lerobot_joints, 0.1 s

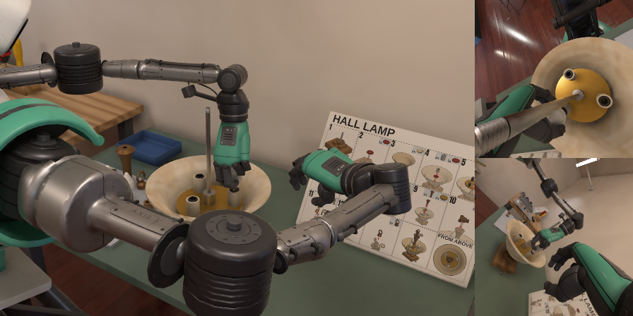R joints 83 83 -82 86 160 -69 -108, 490 -341 992, 35 47 -81, 0 86 50, 28, tips 15 25 124, 24 68 125, 6 69 125, -10 40 66, -21 39 60. L joints 96 -6 -88 54 97 -86 -97, 525 -115 925, 46 12 -88, 79 40 47, 31, tips 17 -23 125, 24 -69 124, 6 -68 124, -10 -43 56, -22 -42 51. Torso joints 237. Base. Camera -200 -813 1504, 64 61 -47, 69 -72 1
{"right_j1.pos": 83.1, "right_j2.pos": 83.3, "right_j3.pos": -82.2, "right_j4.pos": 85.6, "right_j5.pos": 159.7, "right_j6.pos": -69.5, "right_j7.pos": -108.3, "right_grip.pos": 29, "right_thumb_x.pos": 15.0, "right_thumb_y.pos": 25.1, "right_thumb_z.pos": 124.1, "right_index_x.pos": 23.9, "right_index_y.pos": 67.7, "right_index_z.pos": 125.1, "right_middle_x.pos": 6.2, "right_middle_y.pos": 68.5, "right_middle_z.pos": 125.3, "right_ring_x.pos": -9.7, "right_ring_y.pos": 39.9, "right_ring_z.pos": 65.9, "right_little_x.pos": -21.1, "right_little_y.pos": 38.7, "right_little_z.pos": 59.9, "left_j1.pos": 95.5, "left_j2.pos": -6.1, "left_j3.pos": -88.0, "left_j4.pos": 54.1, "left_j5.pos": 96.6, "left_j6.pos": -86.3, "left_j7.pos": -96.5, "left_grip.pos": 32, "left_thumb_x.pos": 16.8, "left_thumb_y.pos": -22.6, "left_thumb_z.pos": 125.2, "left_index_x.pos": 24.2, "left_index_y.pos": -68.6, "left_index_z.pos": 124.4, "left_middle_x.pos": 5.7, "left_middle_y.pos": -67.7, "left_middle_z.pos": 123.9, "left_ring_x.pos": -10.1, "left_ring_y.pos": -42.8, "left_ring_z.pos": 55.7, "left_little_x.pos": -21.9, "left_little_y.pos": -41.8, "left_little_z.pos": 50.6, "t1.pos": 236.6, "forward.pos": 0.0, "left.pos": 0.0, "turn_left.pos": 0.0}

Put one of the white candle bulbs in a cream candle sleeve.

{"right_j1.pos": 83.0, "right_j2.pos": 83.2, "right_j3.pos": -82.3, "right_j4.pos": 85.6, "right_j5.pos": 159.7, "right_j6.pos": -69.5, "right_j7.pos": -108.4, "right_grip.pos": 30, "right_thumb_x.pos": 15.1, "right_thumb_y.pos": 24.9, "right_thumb_z.pos": 124.1, "right_index_x.pos": 23.9, "right_index_y.pos": 67.3, "right_index_z.pos": 125.0, "right_middle_x.pos": 6.2, "right_middle_y.pos": 68.6, "right_middle_z.pos": 125.3, "right_ring_x.pos": -9.7, "right_ring_y.pos": 39.9, "right_ring_z.pos": 65.8, "right_little_x.pos": -20.8, "right_little_y.pos": 38.6, "right_little_z.pos": 60.0, "left_j1.pos": 97.2, "left_j2.pos": -5.5, "left_j3.pos": -91.3, "left_j4.pos": 59.3, "left_j5.pos": 93.2, "left_j6.pos": -88.8, "left_j7.pos": -118.4, "left_grip.pos": 17, "left_thumb_x.pos": 13.9, "left_thumb_y.pos": -38.3, "left_thumb_z.pos": 121.0, "left_index_x.pos": 23.3, "left_index_y.pos": -63.2, "left_index_z.pos": 123.4, "left_middle_x.pos": 5.9, "left_middle_y.pos": -63.3, "left_middle_z.pos": 123.8, "left_ring_x.pos": -10.3, "left_ring_y.pos": -43.0, "left_ring_z.pos": 55.4, "left_little_x.pos": -21.3, "left_little_y.pos": -41.1, "left_little_z.pos": 51.1, "t1.pos": 237.1, "forward.pos": 0.1, "left.pos": -0.1, "turn_left.pos": 0.0}
